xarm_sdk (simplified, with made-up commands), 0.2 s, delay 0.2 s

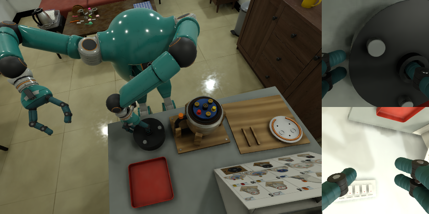R 478 -324 321, 74 40 -54, -47 88 0, 46, tips 0 -32 146, 12 31 146, -12 31 146. L 431 -96 55, 6 16 -99, 42 89 17, 71, tips 0 45 145, 12 -43 146, -12 -44 146. Base. Camera 798 20 784, -54 1 -84, 19 97 -11
right.set_servo_cartesian([478.4, -323.5, 321.1, 179.9, 57.5, -152.2])
right.set_gripper_position(311)
right.move_thumb(0.0, -31.9, 145.6)
right.move_index(11.5, 31.4, 146.4)
right.move_middle(-11.5, 31.3, 146.5)
left.set_servo_cartesian([431.3, -96.2, 54.9, 170.4, -0.8, 155.1])
left.set_gripper_position(481)
left.move_thumb(0.0, 45.2, 145.0)
left.move_index(11.5, -43.0, 146.2)
left.move_middle(-11.5, -43.6, 146.2)
base.move(0.0, 0.0, 0.0)

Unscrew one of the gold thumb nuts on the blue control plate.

right.set_servo_cartesian([478.5, -323.2, 320.8, 179.9, 57.5, -152.2])
right.set_gripper_position(307)
right.move_thumb(0.0, -32.0, 145.5)
right.move_index(11.5, 31.9, 146.4)
right.move_middle(-11.5, 31.4, 146.5)
left.set_servo_cartesian([431.6, -96.0, 94.1, 170.4, -0.8, 155.1])
left.set_gripper_position(352)
left.move_thumb(0.0, 32.2, 145.0)
left.move_index(11.5, -31.0, 146.2)
left.move_middle(-11.5, -31.6, 146.2)
base.move(0.0, -0.1, 0.0)
